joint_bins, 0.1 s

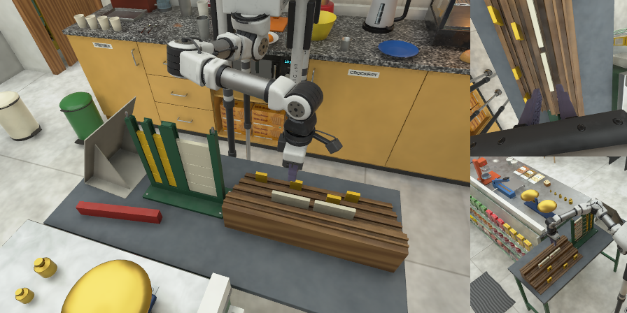R joints 20 106 -89 94 -74 90 -15, 706 253 226, 0 -1 -100, 100 0 0, 26. Torso joints 685. Base. Camera 1222 302 803, -65 -27 -71, -32 95 -6

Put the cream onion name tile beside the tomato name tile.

128 125 124 130 125 124 129 61 128 128 128 128
